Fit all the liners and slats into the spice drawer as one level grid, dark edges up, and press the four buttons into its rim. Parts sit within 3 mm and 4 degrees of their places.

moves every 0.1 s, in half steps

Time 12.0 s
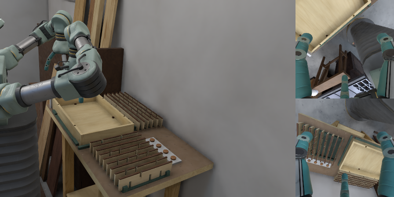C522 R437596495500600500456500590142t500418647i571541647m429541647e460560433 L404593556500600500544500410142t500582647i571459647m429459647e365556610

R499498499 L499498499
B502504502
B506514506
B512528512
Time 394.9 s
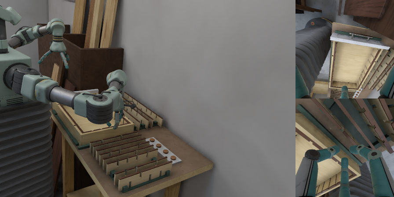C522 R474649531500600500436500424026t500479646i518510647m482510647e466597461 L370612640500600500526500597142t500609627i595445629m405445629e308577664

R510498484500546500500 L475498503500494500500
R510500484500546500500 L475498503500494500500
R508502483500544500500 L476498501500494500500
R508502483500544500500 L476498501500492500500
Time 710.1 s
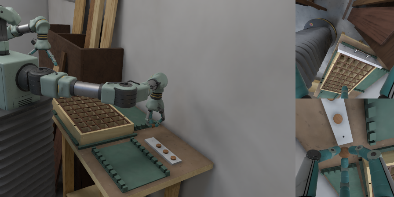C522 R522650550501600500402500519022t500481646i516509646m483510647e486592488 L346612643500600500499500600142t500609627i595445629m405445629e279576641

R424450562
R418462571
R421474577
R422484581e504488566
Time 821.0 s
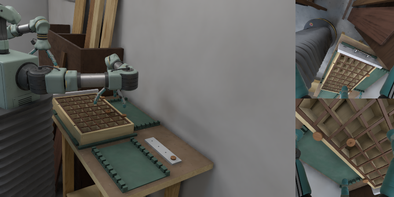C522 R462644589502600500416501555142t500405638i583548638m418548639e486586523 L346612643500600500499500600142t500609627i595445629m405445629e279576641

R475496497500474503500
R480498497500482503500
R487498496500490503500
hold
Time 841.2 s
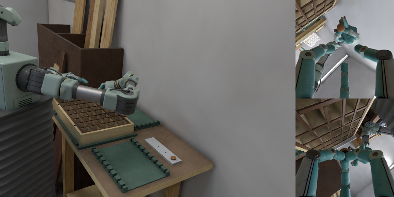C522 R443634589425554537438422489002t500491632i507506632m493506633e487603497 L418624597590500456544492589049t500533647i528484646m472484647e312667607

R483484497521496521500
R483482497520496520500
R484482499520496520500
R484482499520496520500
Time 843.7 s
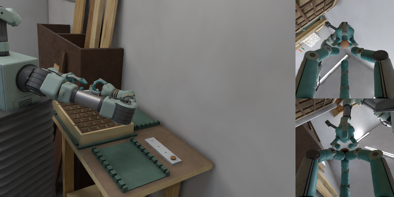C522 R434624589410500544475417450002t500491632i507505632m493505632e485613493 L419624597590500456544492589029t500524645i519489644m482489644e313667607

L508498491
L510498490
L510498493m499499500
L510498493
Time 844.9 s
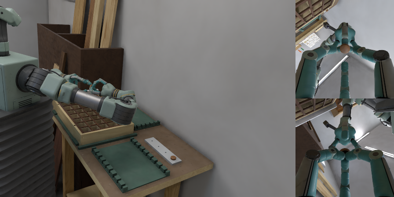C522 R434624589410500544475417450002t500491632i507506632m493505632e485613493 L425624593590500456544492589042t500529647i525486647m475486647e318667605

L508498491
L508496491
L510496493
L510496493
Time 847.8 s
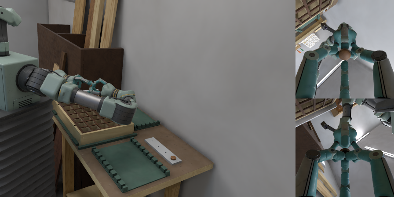C522 R434624589410500544475417450002t500491632i507506632m493506632e485613493 L431624590590500456544492589034t500524647i522487647m478487647e324666604

Lt500495500i495503500m505503500
Lt500495500i496503500m505503500
Lt500495500i495503500m505503500
Lt500499500i495503500m505503500
Lt500497499i497502499m503502499
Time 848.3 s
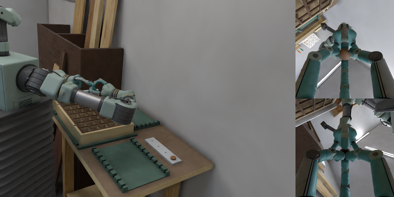C522 R434624589410500544475417450002t500491632i507506632m493506632e485613493 L431624590590500456544492589025t500520647i518490648m483490648e324666604

Lt500494497i493504496m507504496
Lt500491496i490506494m510506494
hold
hold
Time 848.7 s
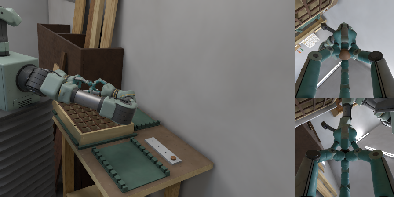C522 R434624589410500544475417450002t500491632i507506632m493506632e485613493 L431624590590500456544492589023t500519647i517490646m483491646e324666604

Lm509505495
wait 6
L496496499
hold
hold
Rt500501499i498499499m502499498 L494496500
Rt500499500i500499500m500499500
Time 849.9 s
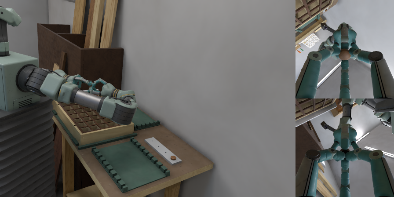C522 R434624589410500544475417450002t500491632i507506632m493506632e485613493 L431624590590500456544492589023t500519647i517490646m483491646e324666604

Rt500498500i501501500m499501500
Rt500497500i502501500m498501500
Rt500496500i503502499m497502499
Rt500495500i505502499m495502499
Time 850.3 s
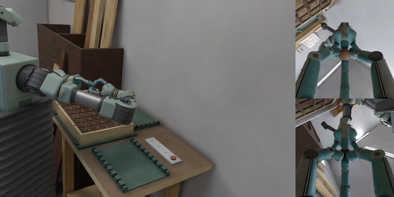C522 R434624589410500544475417450009t500487632i510507632m490507632e485613493 L431624591590500456544492589023t500519647i517490646m483491646e324666604

Ri504501500
hold
Rt500499501m499500501
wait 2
R497498497
R500498497
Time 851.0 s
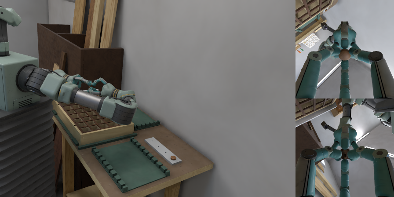C522 R434624589410500544475417450015t500484633i513508632m486508633e485613493 L431624591590500456544492589023t500519647i517490646m483491646e324666604

R501498496
R504496496
R506496494
R511496491 Lm509504496
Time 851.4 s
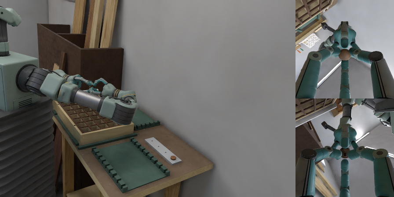C522 R435624589410500545475417450015t500484633i513508632m486508633e485613493 L431624591590500456544492589023t500519647i517490646m483491646e324666604

R516498490
R521498487
R524498484
R525496483
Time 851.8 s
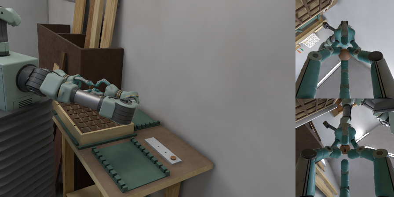C522 R440624586411500545475417450015t500484633i513508632m486508633e485612491 L431624591590500456544492589023t500519647i518490646m483490646e324666604

R523498483
R520498486
R516498490
R510496493
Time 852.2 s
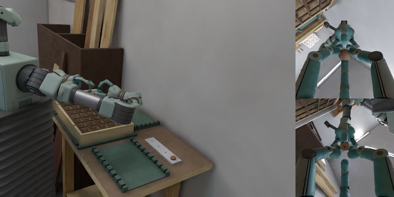C522 R443625584410500544475417450015t500484633i513508632m486508633e485611490 L431624590590500456544492589023t500519647i518490646m483490646e324666604

hold
hold
Lt500492496
Lm508505496
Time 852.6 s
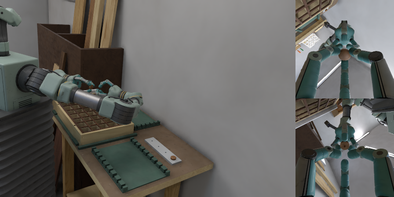C522 R444624584410500544475417450015t500484633i513508632m486508633e485611489 L431624591590500456544492589023t500519646i518490646m483490646e324666604

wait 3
R496498499
hold
hold
R496496499t500496503i504502504m496502503
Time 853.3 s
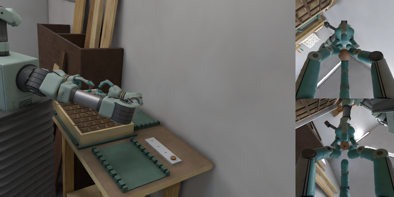C522 R444625584410500544475417450015t500484633i513508632m486508633e485611489 L431624591590500456544492589023t500519646i517490646m483490646e324666604

Rt500474511i523513513m478512512
Rt500444512i553531513m447530512
Rt500425498i566538500m434538500
Rt500433483i558533485m442534485
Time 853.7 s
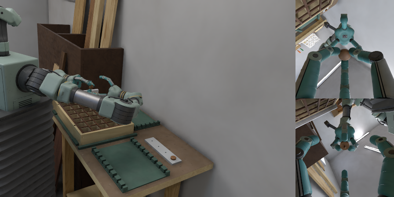C522 R444624584410500544475417450142t500419643i569540645m431540645e485611489 L431624591590500456544492589023t500519646i517490646m483490646e324666604

Rt500459481i537521481m463522481
hold
Rm492504494
hold
R500498497499500499500t500509508i492495506m508495505
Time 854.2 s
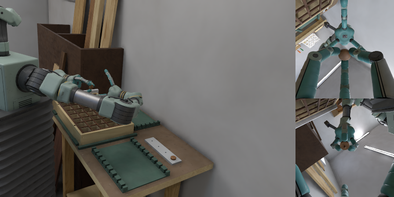C522 R444624584410500544475417450142t500391627i595555629m405555629e485611489 L431624590590500456544492589023t500519646i517490646m483490646e324666604

R507498496499500496500t500512510i489494508m511493508 L494498500503500503500
R516498493494500492500t500511509i489494507m510494507 L489498500506500506500
R525498491490500487500t500513509i491495506m510495507 L484498501510500510500
R534498489487500484500t500512508i490494507m510494508 L482500501513500513500
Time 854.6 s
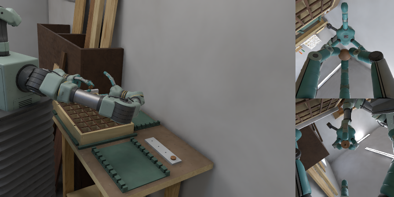C522 R446625583411505544472417452142t500404638i583548637m416548637e485609489 L430624591590504456545491589023t500519646i517490646m483490646e323665606

R541498484486500480500t500511507i491494507m511494508 L480500503513500516500
R547500482483502477500t500509505i491495507m510494507 L477502503514500517500
R548502477482502476500t500508503i492495505m511494504 L475500503516502518500
R547502476482502476500t500507502i491495503m510494502 L473500504516502518500
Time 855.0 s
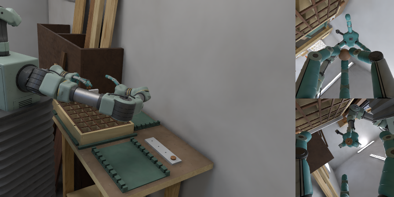C522 R454626580412520544461417460142t500418646i573542645m429541646e485606487 L427625591589516456546488588023t500519646i517490646m483490646e321660612

R545502474483500477500t500505501i490494502m510494501 L472500503516502518500
R547500476484502476500t500504500i489494500m511494500 L472502503516502518500
R547498479483502477500t500505500i490494500m510494500 L475502503516502518500
R547498482483502475500t500509500i491495500m510494500 L475502503516502518500
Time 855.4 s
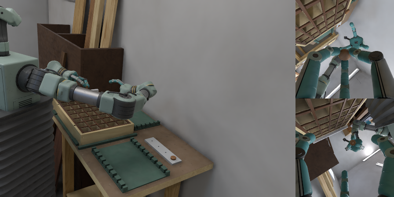C522 R463627576416535542450419469125t500425647i560534647m442533647e485603486 L423626592586529458548485586023t500519646i517490646m483490646e318654620

R544498484483502477500t500510500i490495500m510494500 L475502503516502518500
R544500484484502476500t500509500i490494500m510494500 L472502503517502520500
R544500482483502477500t500508500i491495500m510494500 L472500503517502520500t500493497i489506495m508505497
R544500479482502476500t500508500i490494500m510494500 L473502504516504518500
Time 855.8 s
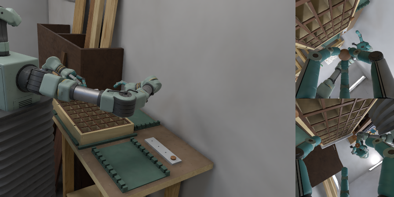C522 R471628573423550539439424477099t500436647i549528647m454526647e486601487 L419627593581543460551482584023t500519646i517490646m483490646e317647626

R545500480482504476500t500509500i490494500m510494500 L475504503516504518500
R545500480484504476500t500509500i490494500m510494500 L476504501514504520500
R547500482484504476500t500509500i490494500m511494500 L477502500514504520500
R547500479484502476500t500509500i489494500m511494500 L477500503514504520500
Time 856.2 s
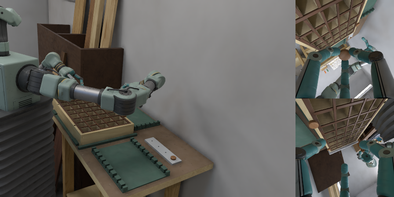C522 R480628570431564535429431486074t500447647i537521647m465520647e486599488 L415629594575555463554481582023t500519646i517490646m482491647e317639631

R547500479483504475500t500510500i489494500m509495500 L476500504516504518500i491506495m510505496
R545500477484504476500t500511500i494497500m505497500 L476500504516504518500
R547500479484504476500t500512500i495497500m503498500 L476500504516504518500
R547500479484504476500t500513500i497498500 L477500503514504520500
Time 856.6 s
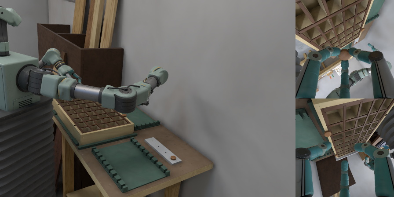C522 R489629566442576529420441494052t500460647i528516647m474515647e487597489 L411630595568566467558480579023t500519646i517490646m483491647e317631635

R545502480483504475500t500502499i496498499m503498499 L477500503514504520500
R545502480483504475500t500505498i491495497m508495497 L476502501514504520500
R542502480486504475500t500502499i498499499m501500499 L476502501514504520500
R547502476486506475500t500508499i494496498m505497498 L476504501514506520500
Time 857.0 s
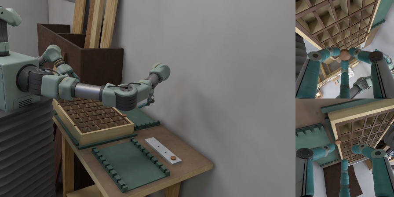C522 R497631563454586523412452501038t500468646i521512645m479512645e487595491 L407631595559576471563480576023t500519646i517490646m483491647e318622638

R549504470486506475500t500511497i491494496m509495496 L476502501514506520500
R555508462486506477500t500501501i504502502m497502502 L476502501514506520500
R556512455487504479500t500498502 L476502501513504518500
R556514446490504482500i508505503m492505503 L477502500511504520500
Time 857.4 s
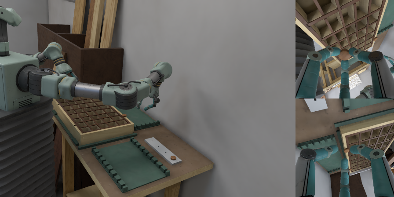C522 R507632557466593517407465508035t500472646i522512646m479512646e487593490 L403632596549584476567482572023t500519646i517490646m483491647e320614640

R555516442491502483500 L477504500511506520500
R555516439491504486500 L476502501513506521500
R554518438491504486500 L477504503514506520500
R552518439491504486500 L477504503514506520500
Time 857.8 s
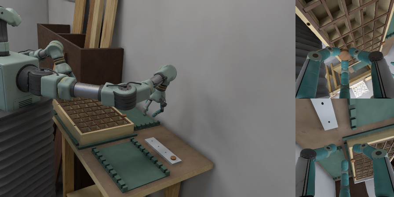C522 R517636547475596513404474511041t500471647i525514647m475514646e486593487 L400633597538591481571485569023t500519646i517490646m483491647e322607641

R551518440491502486500 L476506501513506521500
R551518440491502486500 L475504503511506520500
R551518440491502486500 L473504501511506520500i491506495m510504495
R552518439493504484500 L472504503511506520500
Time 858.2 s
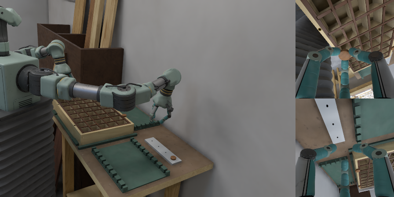C522 R526639538482598509403481513042t500471647i525514647m475514646e485593484 L396634597528595486575488565023t500519646i517490646m483491647e324600641

R555516439493504484500 L473502501513506521500
R556514438494504486500 L475502503513506521500
R555514439493504487500 L477502503511506520500
R554516438493504487500 L477506503510506521500
